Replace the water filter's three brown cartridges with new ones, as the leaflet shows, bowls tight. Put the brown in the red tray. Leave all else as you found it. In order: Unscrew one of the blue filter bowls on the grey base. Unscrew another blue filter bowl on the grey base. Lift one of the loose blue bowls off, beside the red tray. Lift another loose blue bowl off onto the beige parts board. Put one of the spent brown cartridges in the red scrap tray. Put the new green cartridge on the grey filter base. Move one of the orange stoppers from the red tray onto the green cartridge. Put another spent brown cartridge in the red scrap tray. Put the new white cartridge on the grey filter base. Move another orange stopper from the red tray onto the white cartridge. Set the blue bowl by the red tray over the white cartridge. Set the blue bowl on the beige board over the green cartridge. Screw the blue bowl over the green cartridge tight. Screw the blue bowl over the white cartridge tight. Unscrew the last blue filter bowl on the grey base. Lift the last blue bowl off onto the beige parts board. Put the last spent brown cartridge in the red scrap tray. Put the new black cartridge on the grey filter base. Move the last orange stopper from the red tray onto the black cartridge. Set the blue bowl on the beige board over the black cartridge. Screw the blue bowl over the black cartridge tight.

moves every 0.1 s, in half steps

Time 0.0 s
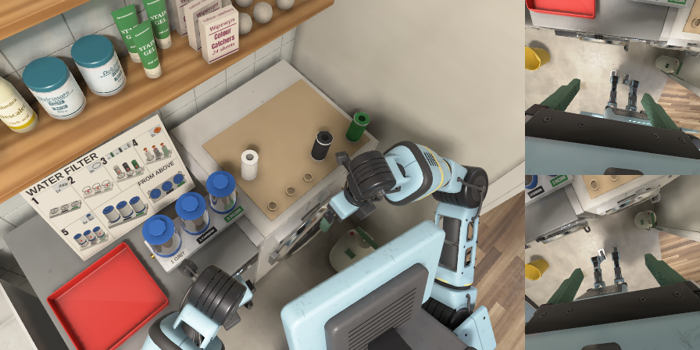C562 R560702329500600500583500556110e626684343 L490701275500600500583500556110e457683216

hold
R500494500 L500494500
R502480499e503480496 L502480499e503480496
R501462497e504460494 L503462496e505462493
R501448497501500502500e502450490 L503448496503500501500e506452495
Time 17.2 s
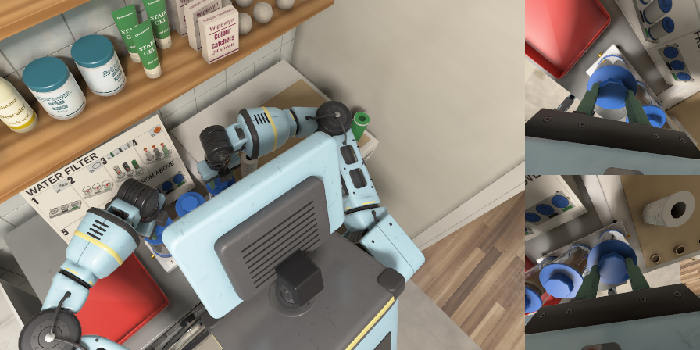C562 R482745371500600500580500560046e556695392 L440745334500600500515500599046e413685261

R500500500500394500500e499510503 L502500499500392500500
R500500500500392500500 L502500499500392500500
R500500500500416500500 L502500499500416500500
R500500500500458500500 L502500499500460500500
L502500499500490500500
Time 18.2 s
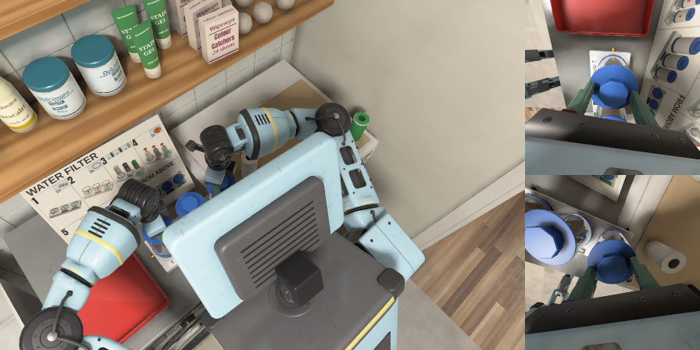C562 R482745371500600500525500597064e556698393 L440745334500600500449500586064e415682261

hold
R500500500500524500500 L498500501500524500500e500500500
R500500500500566500500 L498500501500566500500
R500500500500594500500e502486499 L500500500500596500500
R498500501500604500500 L500500500499604498500
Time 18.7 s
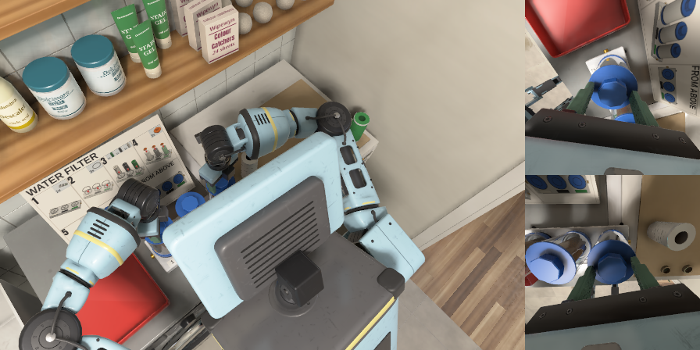C562 R482745371500600500569500573064e556697393 L440745334500600500498500600064e414684261

R498500501500606500500 L500500500500604500500e494516501
R500500500500606500500 L500500500500606500500
R500500500500604500500e504482495 L502500499500606500500e495516503
R500500500498604501500 L500500500500604500500
R500500500500606500500 L500500500500604500500e496512502
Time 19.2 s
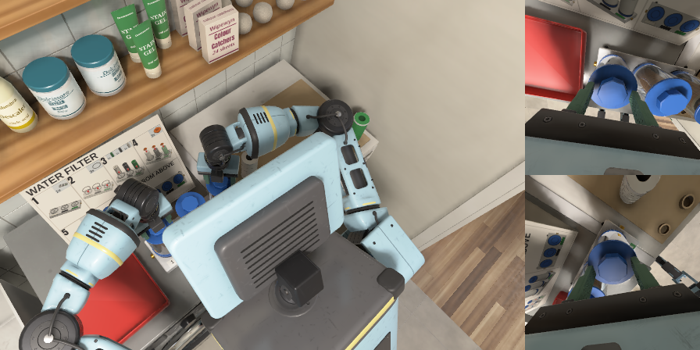C562 R482745371500600500599500483064e556693392 L440745334500600500582500558064e412689262

R500498500500606500500 L500500500498606501500
R500500500500604500500 L500500500500606500500
R500500500500606500500e504480495 L498500501500606500500e496516502
R500500500500606500500 L499500498500604500500
R500500500500604500500 L500500500500604500500
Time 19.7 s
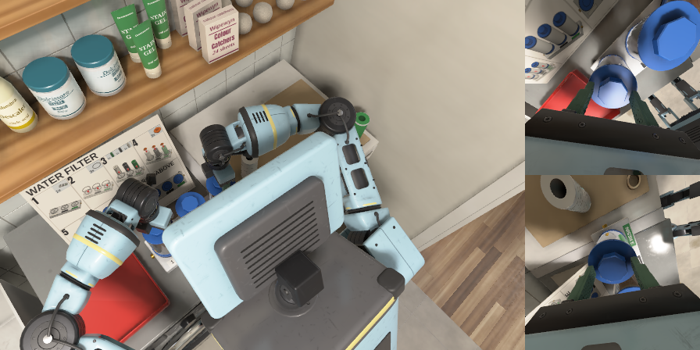C562 R482745371500600500541500409064e556688390 L440744333500600500593500464064e411693262

R500502500500604500500 L500502500500606500500e498514505
R500500500500606500500 L501500502500606500500
R502498499500606500500e502474490 L500500500500606500500e497506504
R502500499500604500500 L500500500500606500500
R500498500502604499500 L500500500501604502500
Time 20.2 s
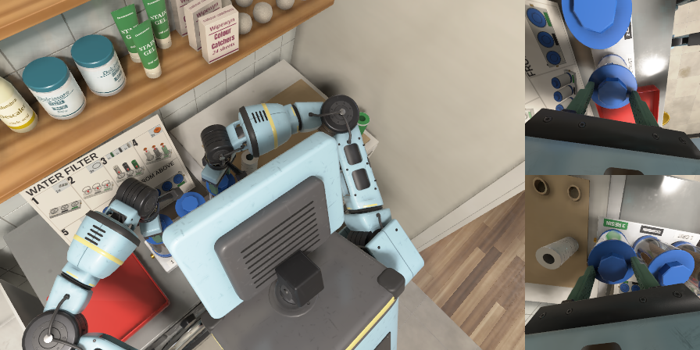C562 R482745371500600500455500411064e557683389 L440744334500600500531500405064e410696263

R500500500500606500500 L500502500500604500500e497510499
R498500501500606500500 L500500500500604500500
R500500500500604500500 L500500500500606500500
R500500500500604500500e498478488 L502502499500606500500
R500500500500606500500 L500500500500606500500e499508503
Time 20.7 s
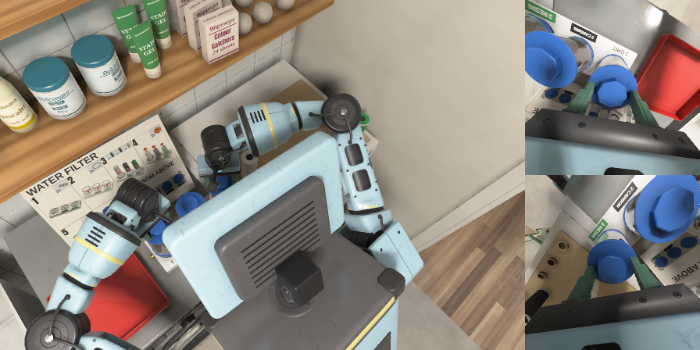C562 R482745371500600500400500497064e557678386 L440745334500600500431500428064e410700263

R500500500500582500500 L500500500500582500500
R500498500500540500500 L500498500500540500500
hold
hold
R500502500500500500460 L500500500500498500460
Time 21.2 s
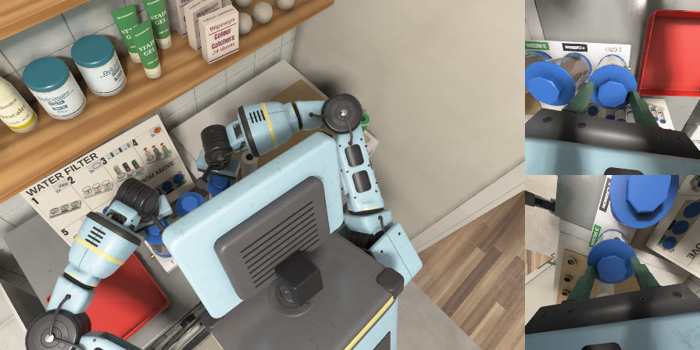C562 R482745371500600500403500525064e557676385 L440745334500600500414500449064e410700264

R500500500500500500460 L500500500500500500460
R500500500500500500460 L500500500500500500460
R500500500500500500460 L500500500500500500460
R500500500500492500490 L500500500500492500490
R500500500500454500490 L500500500500454500490
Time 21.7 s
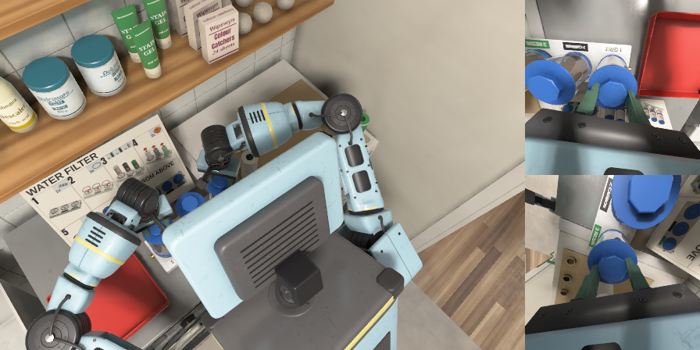C562 R482745371500600500403500523046e557676385 L440745334500600500415500447046e410700264

R500500500500414500490e500514509 L500500500500416500490e501488497
R500498500500396500500 L500500500500396500500
R500498500500394500500 L500500500500392500500
R500498500500392500500 L499500498500392500500e501484497
R500498500500392500500 L499500498500392500500
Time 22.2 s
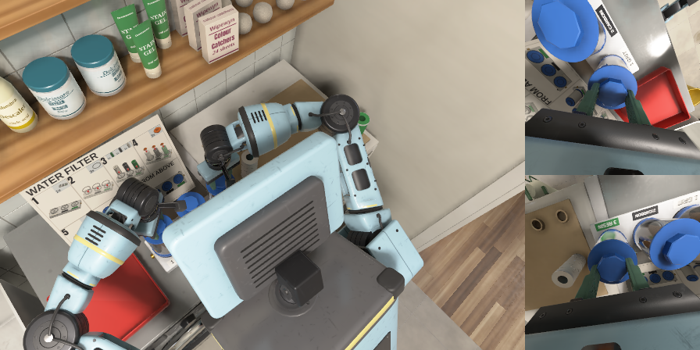C562 R482745371500600500429500430046e557682388 L440744334500600500499500400046e410697263

R500498500500394500500e499516507 L499500498500392500500
R500498500500394500500 L499500498500392500500
R500498500500392500500 L499500498500392500500
R500498500500392500500 L499500498500394500500e503486496
R500498500500392500500e500512504 L499500498500392500500
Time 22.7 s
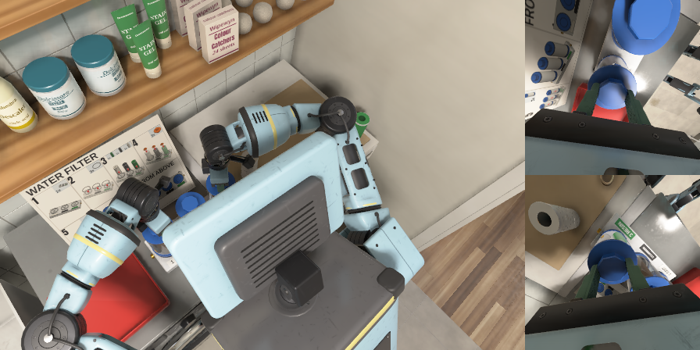C562 R482745371500600500520500402046e557687390 L440744334500600500583500445046e411694262

R501498502500392500500 L499500498500392500500
R501498502500392500500 L499500498500392500500
R501498502500392500500 L501500497500392500500e504486498
R501498502500394500500 L501500497500392500500
R501498502500394500500 L501500497500394500500e504482495
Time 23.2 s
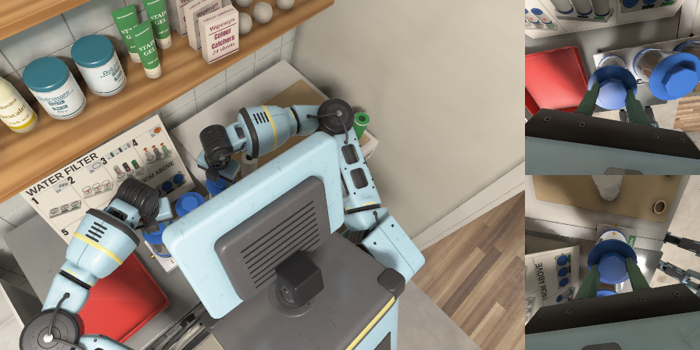C562 R482744370500600500590500455046e556691391 L440744334500600500595500532046e412690262

R501498502500392500500e499510503 L501500497500394500500
R499498503500392500500 L501500497500392500500
R499498503500392500500 L501500497500392500500
R499498503500392500500 L501500497500392500500e507480496
R499498503500392500500e499510503 L501500497500392500500
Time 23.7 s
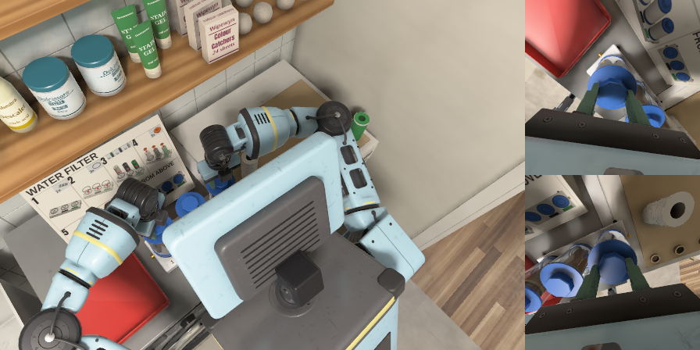C562 R482744371500600500585500552046e556695392 L440744334500600500524500597046e413685261

R498498501500394500500 L502500499500392500500
R498498501500394500500 L502500499500392500500
R498498501500400500500 L502500499500400500500e508482498
R498500501500436500500 L502500499500438500500
R498500501500476500500 L502500499500478500500
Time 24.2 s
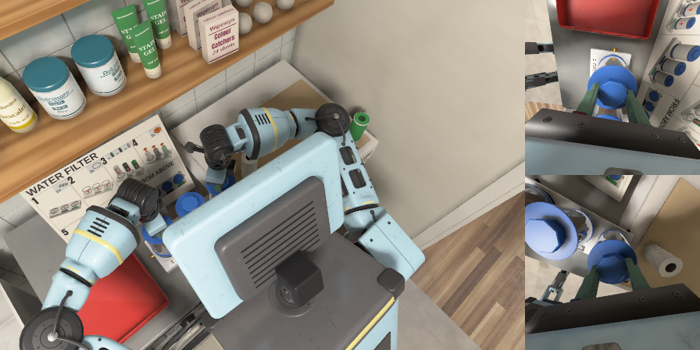C562 R482744371500600500516500599046e555699393 L440744334500600500442500581046e415681261

hold
hold
R498500501500500500518 L502500499500500500518
hold
hold
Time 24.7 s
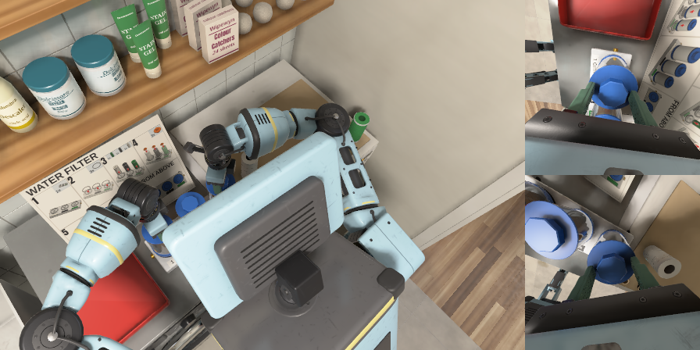C562 R482744371500600500514500599064e555699393 L440744334500600500440500580064e415681261

hold
R500500500500508500500 L498500501500508500500
R500500500500544500500e504486498 L500500500500544500500
R500500500500584500500 L500500500500584500500
R500500500500602500500 L500500500500602500500e494516501
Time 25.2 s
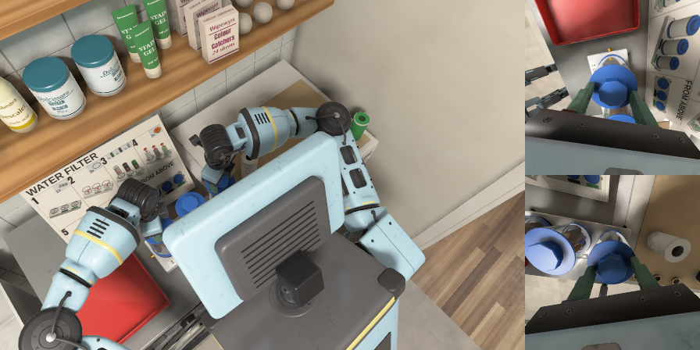C562 R482744371500600500553500585064e556697393 L440744334500600500478500597064e414682261

R500500500500604500500 L500502500500604500500
R502500499500606500500e504488498 L500500500500606500500
R500498500500606500500 L500498500500606500500
R500500500500606500500e503484496 L500500500500604500500
R500502500498604501500 L500502500500604500500e495518503
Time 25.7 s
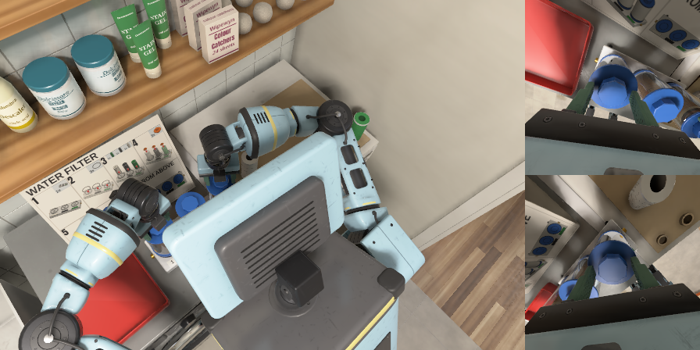C562 R482744371500600500600500503064e556694392 L440744334500600500568500573064e412688261

R500500500498604501500 L500500500500606500500
R500498500500606500500 L500500500498606501500e496512502
R499500498500606500500 L500500500498606501500
R500500500500606500500e502482495 L500500500500606500500
R501500502500604500500 L500502500500604500500e496514502
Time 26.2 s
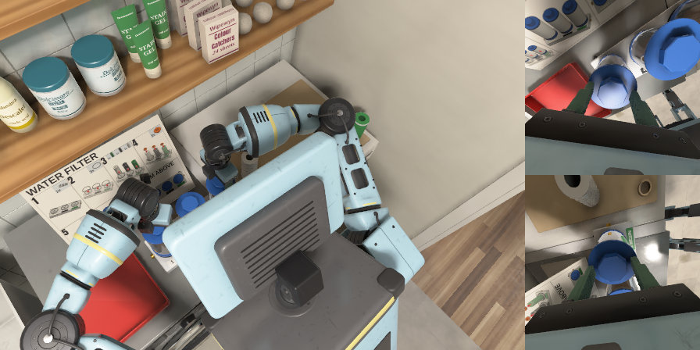C562 R482744371500600500566500425064e557690391 L440744334500600500600500493064e411692262

R500500500500604500500 L500500500500604500500
R500498500500606500500 L500498500500606500500
R500502500500606500500e501480493 L500500500500606500500e498512501
R500500500500604500500 L500500500500604500500
R499500498500604500500 L500500500500604500500
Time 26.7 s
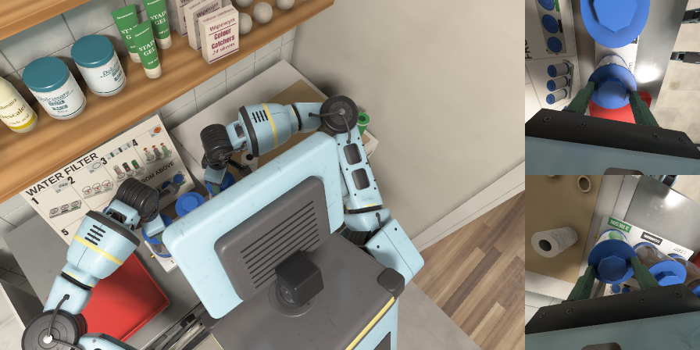C562 R482744371500600500465500406064e557685389 L440744334500600500541500409064e410695263

R500500500500606500500 L500502500500606500500e497508504
R500500500500606500500e499476489 L500502500500606500500
R500498500500604500500 L500500500500604500500
R502500499500604500500 L500500500500604500500
R500500500499606498500e498476488 L500500500500606500500
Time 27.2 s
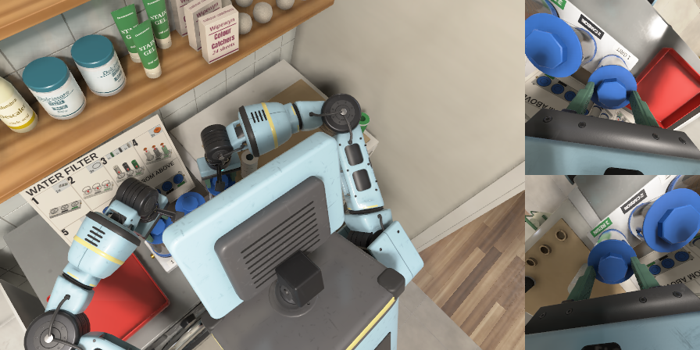C562 R482744371500600500403500477064e557679387 L440744334500600500447500415064e410699263

R500500500499598498500 L500500500500598500500
R500498500500562500500 L500500500500562500500
hold
hold
R500500500500500500500
hold
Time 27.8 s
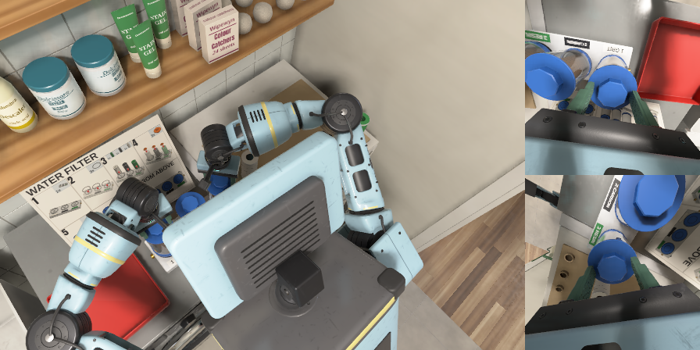C562 R482744371500600500401500515064e557676385 L440744334500600500420500440064e410701264

hold
R500500500500500500460 L500500500500500500460
R500500500500500500460 L500500500500502500460
R500500500500500500460 L500500500500500500460
R500500500500500500460 L500500500500500500490
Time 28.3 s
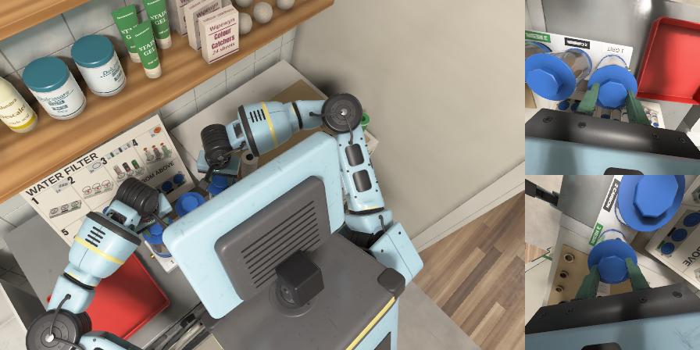C562 R482744371500600500401500515046e557676385 L440744334500600500420500440046e410701264

R500500500500492500490 L500500500500492500490
R500500500500454500490 L500498500500456500490e502488499
R500500500500414500490 L500498500500416500500
R500500500500396500500 L500498500500396500500
R500500500500394500500e500518509 L499498498501392502500e503484496
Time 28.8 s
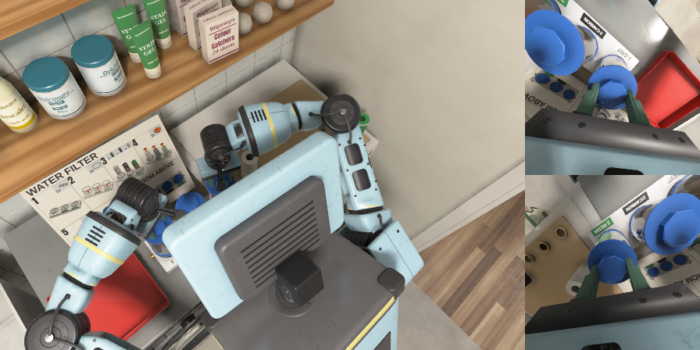C562 R482744371500600500411500454046e557680387 L440744334500600500469500405046e410699263

R500500500500394500500 L499498498500392500500
R500500500500392500500 L499498498500392500500
R500500500500392500500 L499498498500392500500e501486497
R500500500500392500500 L499498498500392500500
R500500500500392500500e500512504 L499498498500392500500e503482496
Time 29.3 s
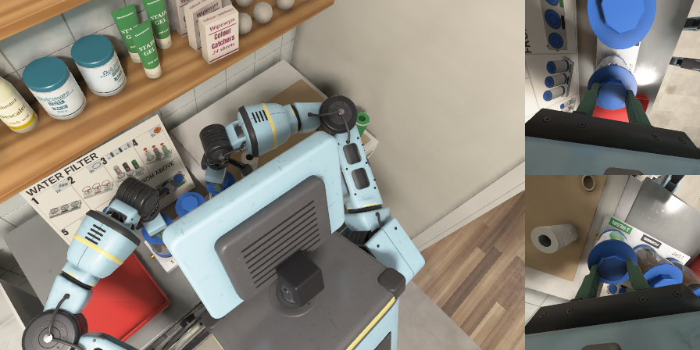C562 R482744371500600500491500400046e557685389 L440744334500600500564500423046e410695263

R500500500500392500500 L499498498500392500500
R500500500500392500500 L499498498500394500500e504484500
R500500500500392500500 L499498498500394500500
R500500500500394500500 L499498498500392500500e504480495
R500500500498394501500 L501498497500392500500
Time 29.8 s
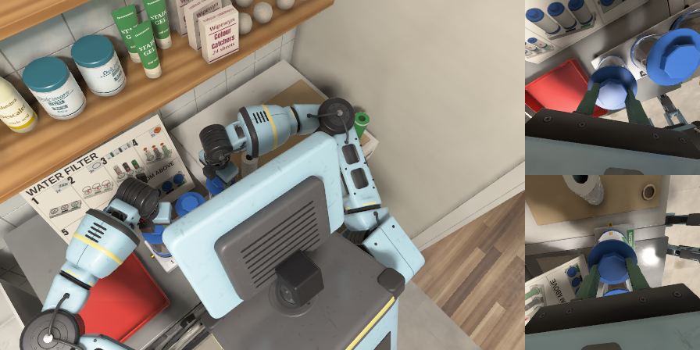C562 R482744371500600500579500439046e556690391 L440744334500600500599500512046e411691262

R500500500498392501500 L501498497500392500500
R500500500498392501500e500514504 L501498497500392500500e505482497
R500500500498392501500 L501498497500392500500
R498500501500392500500 L501498497500392500500e506478495
R498498501500392500500 L501498497500392500500
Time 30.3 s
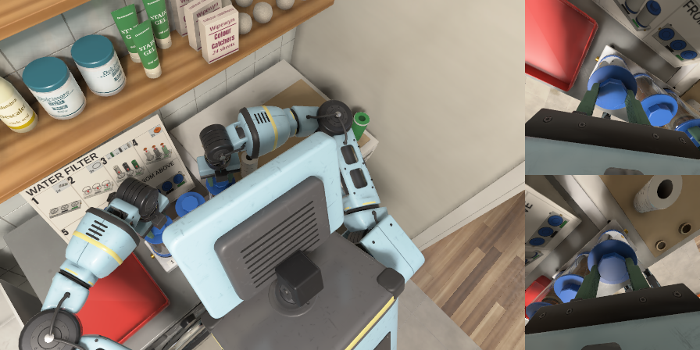C562 R482744371500600500594500534046e556694392 L440744334500600500542500591046e413687261

R498498501500392500500 L501498497500394500500
R498500501500392500500e499510503 L502498499500394500500e509478500
R498500501500392500500 L502498499500392500500
R498500501500394500500 L502498499500392500500
R498498501500400500500 L502498499500400500500e510478497
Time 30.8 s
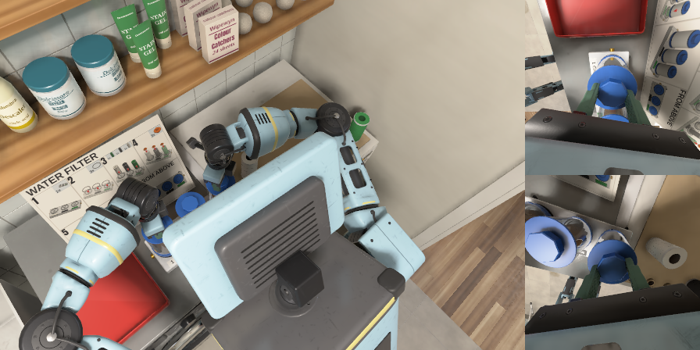C562 R482744371500600500523500597046e555698393 L440744334500600500447500585046e415682261

R500492500500436500500 L502490499500436500500
R500486500500476500500 L502484499
R500486500
L500494500
R499498498
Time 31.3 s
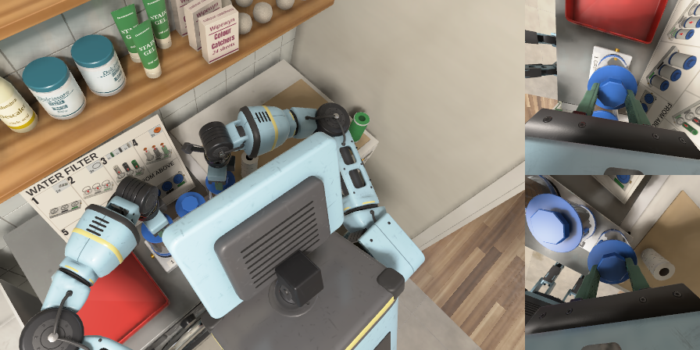C562 R482742371500600500504500600046e555698393 L440742334500600500432500574046e416679261

hold
hold
R502498499
R502484499 L499484498
R500458500e499474494 L499458498e501496497
R499430498e496460488 L500430500e512472492
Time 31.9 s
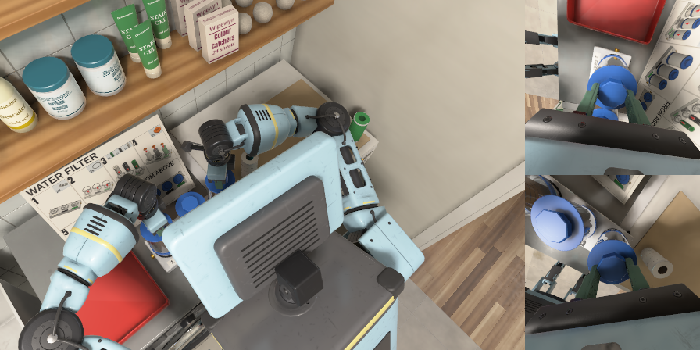C562 R482738371500600500504500600046e555696392 L440738334500600500432500574046e416678260

R499408498e494452485 L501410497e520458492
R502396499500502500500e493450481 L502394499500502500500e523458493
R503394501500504500500e493450479 L499392498500508500500e523462497
R503418501e495460482 L499418498500508500500e519470497
R500460500 L499460498
